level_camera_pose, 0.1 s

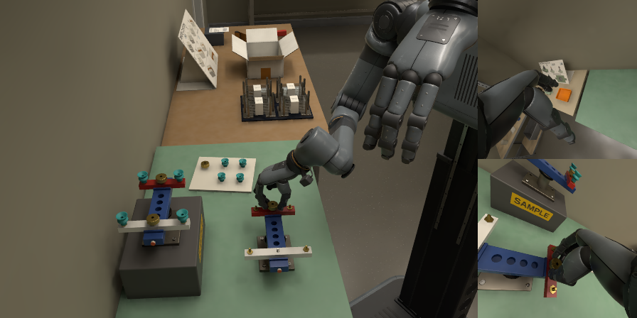R 57 763 866, 1 100 -1, -94 1 35, 23, tips 17 27 124, 25 66 125, 6 67 124, -14 43 56. L 192 286 471, 0 100 0, 65 0 76, 96, tips 17 13 122, 29 -106 123, 6 -107 125, -18 -107 121. Base. Camera 875, -2 58 82, 100 4 0
R514691467501600499406501535023t500500500i500500500m500500500r500500500 L548572368500600500565500576096t500500500i500500500m500500500r500500500 B500500500

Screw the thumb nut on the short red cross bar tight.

R514690466501600499400501505027t500497500i500502500m500501500r500499501
